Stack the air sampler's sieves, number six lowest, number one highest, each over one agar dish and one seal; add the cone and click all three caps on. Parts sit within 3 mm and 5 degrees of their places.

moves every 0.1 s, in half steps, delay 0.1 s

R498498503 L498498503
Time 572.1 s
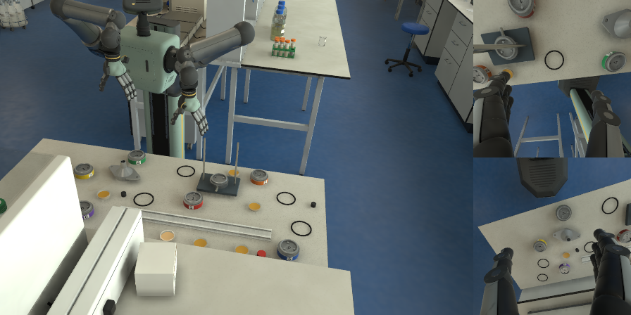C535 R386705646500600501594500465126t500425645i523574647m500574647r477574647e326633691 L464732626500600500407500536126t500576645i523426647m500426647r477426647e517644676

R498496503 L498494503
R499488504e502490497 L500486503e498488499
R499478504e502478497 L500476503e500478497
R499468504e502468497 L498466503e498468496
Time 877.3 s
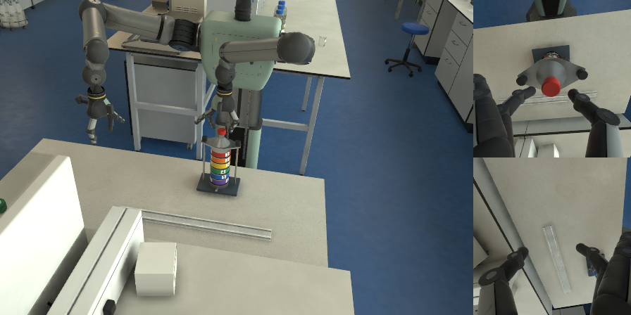C535 R391707564500600500534500594079t500451645i523602629m500547647r477601631e376619634 L501712598500600499594500466058t500538644i523399630m500462646r477398629e557610558

L523442442500488500500m500491500e568462508
L527452427501486498500e570450517
L527466417501484498500e564462515
L527480414500484500500e556488506
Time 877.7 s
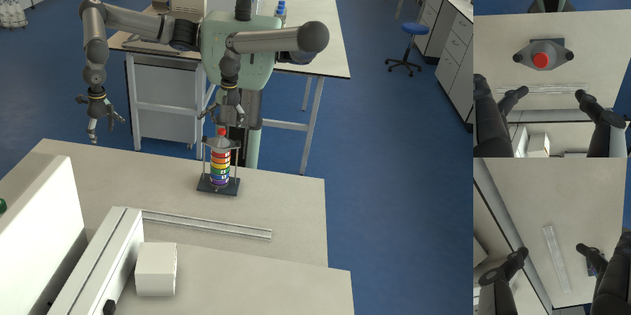C535 R392707564500600500534500594079t500451645i523602629m500547647r477601631e376619634 L506700581501600500597499477079t500549644i523399630m500452646r477398629e572601560

L529490411499484502500e551504500
L532498411500486500500e542510498
L530502420498488499500
L525506433498492499500
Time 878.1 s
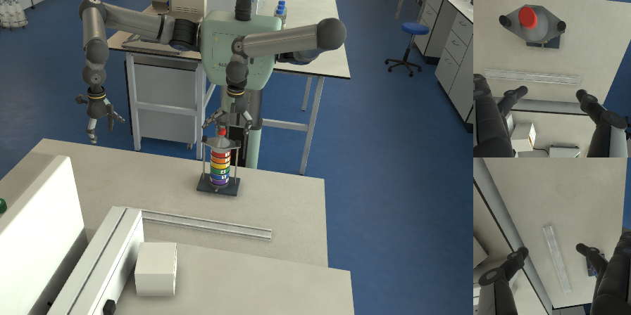C535 R391707564500600500534500594079t500451645i523602629m500547647r477601631e376619634 L511699564500600501599500486080t500549644i523399630m500452646r477398629e582603560

L517512452
L512514469499498502500
L507508485
L504502498
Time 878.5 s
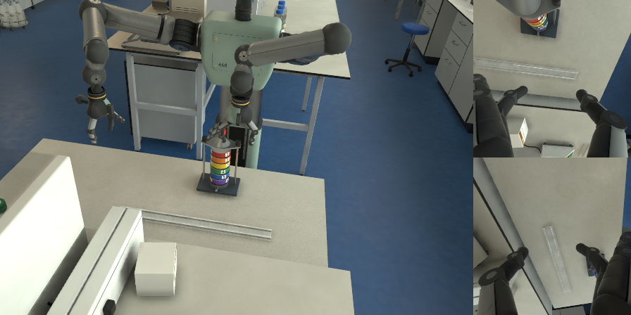C535 R391707564500600500534500594079t500451645i523602629m500547647r477601631e376619634 L514702554500600500599500489080t500549644i523399630m500452646r477398629e584605559

hold
hold
hold
hold
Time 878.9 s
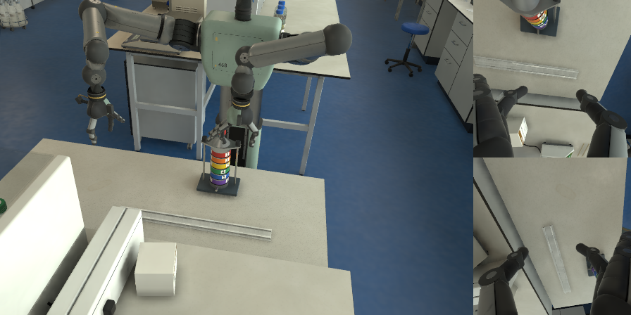C535 R391707564500600500534500594079t500451645i523602629m500547647r477601631e376619634 L514702554500600500599500489080t500549644i523399630m500452646r477398629e584605559

hold
hold
hold
hold
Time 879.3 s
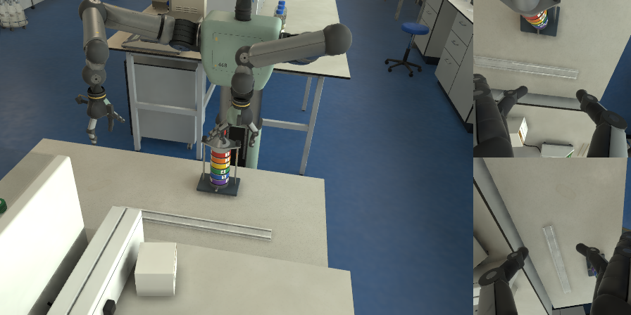C535 R391707564500600500534500594079t500451645i523602629m500547647r477601631e376619634 L514702554500600500599500489080t500549644i523399630m500452646r477398629e584605559

hold
hold
hold
hold
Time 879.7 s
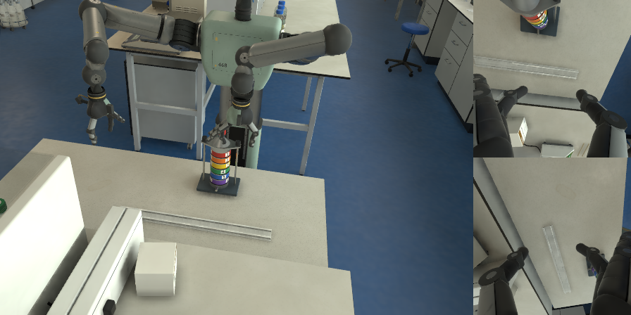C535 R391707564500600500534500594079t500451645i523602629m500547647r477601631e376619634 L514702554500600500599500489080t500549644i523399630m500452646r477398629e584605559

done
